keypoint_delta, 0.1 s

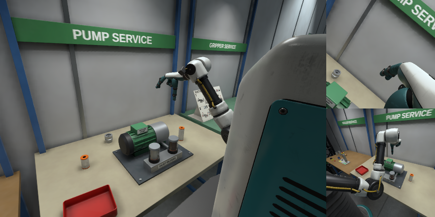R 23 205 791, -30 93 21, -71 -36 60, 96, tips 15 -12 123, 24 105 124, 6 106 125, -10 40 67, -22 39 60. Base. Camera 593, 1 35 94, 100 -4 0

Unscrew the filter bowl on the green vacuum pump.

R505502504517496480525518500t500500500m499500500r500500500l500500500 B500500500
